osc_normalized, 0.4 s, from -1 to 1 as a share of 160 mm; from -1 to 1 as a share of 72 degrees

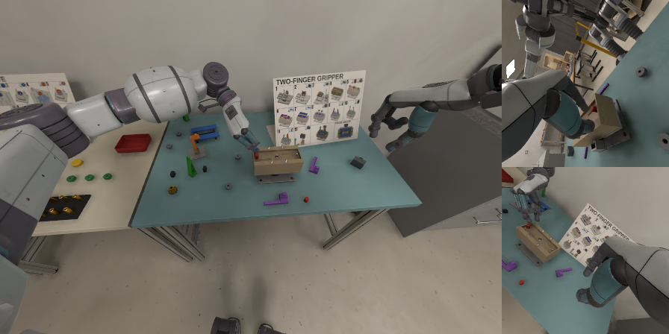R 601 -268 267, 1 0 -100, 86 52 1, 18, tips 21 31 154, 22 85 155, 9 54 93. L 647 83 137, 8 -56 -82, 91 37 -16, 11, tips 23 -35 154, 23 -78 154, 9 -54 93. Base. Head 11 51. Camera 203 14 560, 62 12 -77, 18 -98 0

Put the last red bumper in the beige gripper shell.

[-0.176, 0.350, -0.427, 0.005, -0.010, 0.173, 0.69, 0.000, 0.000, 0.000, 0.000, 0.000, 0.000, 0.000, 0.000, 0.000, 0.010, 0.110, 0.133, 0.049, 0.008, 0.190, 0.83, -0.010, -0.011, -0.001, 0.001, -0.007, -0.001, 0.000, 0.000, 0.000, 0.000, 0.000, 0.000, 0.000, 0.000]
